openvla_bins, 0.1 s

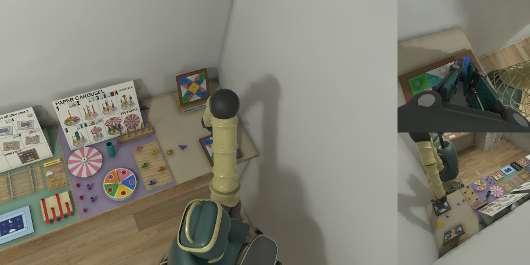R 175 75 1834, 51 58 63, -28 81 -52, 10. Base. Camera 2452, 10 -51 -85

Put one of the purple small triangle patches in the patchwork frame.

127 128 130 128 128 128 1 128 128 128
